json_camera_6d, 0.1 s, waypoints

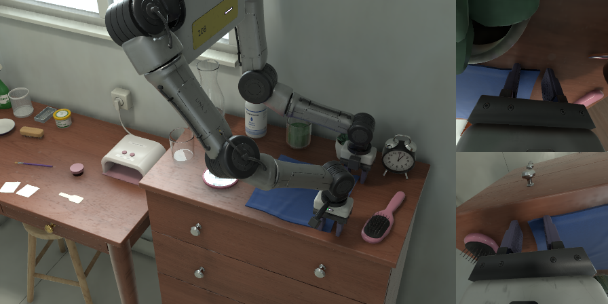R 286 206 1685, 2 79 61, -89 -26 37, 40. L 390 70 1854, 3 79 62, 89 25 -37, 40. Base. Camera 2173, -3 -79 -62
{"right": {"position": [0.286, 0.206, 1.685], "rotation": [-0.448, 0.557, -0.699, -0.894, -0.259, 0.366], "gripper": 0.040}, "left": {"position": [0.390, 0.070, 1.854], "rotation": [0.446, -0.562, 0.696, 0.895, 0.255, -0.367], "gripper": 0.040}, "base": [0.000, 0.000, 0.000]}

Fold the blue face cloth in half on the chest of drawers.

{"right": {"position": [0.284, 0.207, 1.687], "rotation": [-0.460, 0.555, -0.693, -0.888, -0.263, 0.378], "gripper": 0.032}, "left": {"position": [0.388, 0.072, 1.857], "rotation": [0.446, -0.563, 0.696, 0.895, 0.253, -0.368], "gripper": 0.032}, "base": [0.000, 0.000, 0.000]}
